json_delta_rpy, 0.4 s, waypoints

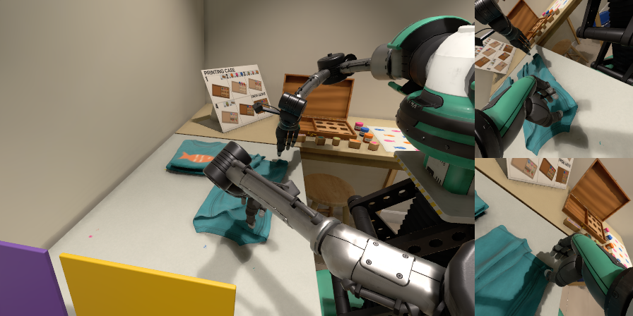R 387 -241 64, 1 -1 -100, 1 -100 1, 33, tips 15 23 124, 21 70 125, 4 71 125, -13 71 122, -27 73 109. L 418 124 54, -2 -5 -100, 26 96 -5, 27, tips 15 -26 125, 21 -67 125, 4 -68 126, -13 -68 122, -28 -70 109. Base. Camera 382 564 438, 17 -87 -47, -98 -22 5

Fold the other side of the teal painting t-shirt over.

{"right": {"position": {"x": -2.2, "y": 6.8, "z": -41.6}, "rotation": {"roll": 0.2, "pitch": 0.5, "yaw": -1.9}, "thumb": {"thumb_x": -0.2, "thumb_y": -0.3, "thumb_z": 0.0}, "index": {"index_x": 0.0, "index_y": -0.1, "index_z": 0.0}, "middle": {"middle_x": 0.0, "middle_y": -0.1, "middle_z": 0.0}, "ring": {"ring_x": 0.0, "ring_y": -0.1, "ring_z": 0.0}, "little": {"little_x": 0.1, "little_y": 0.3, "little_z": -0.4}}, "left": {"position": {"x": -3.1, "y": -2.2, "z": -31.8}, "rotation": {"roll": -0.1, "pitch": 0.0, "yaw": -2.7}, "thumb": {"thumb_x": -0.2, "thumb_y": -0.1, "thumb_z": 0.0}, "index": {"index_x": 0.0, "index_y": -0.2, "index_z": 0.0}, "middle": {"middle_x": 0.0, "middle_y": -0.1, "middle_z": 0.0}, "little": {"little_x": 0.0, "little_y": -0.2, "little_z": 0.0}}, "base": {"forward": 0.1, "left": 0.0, "turn_left": 0.0}}
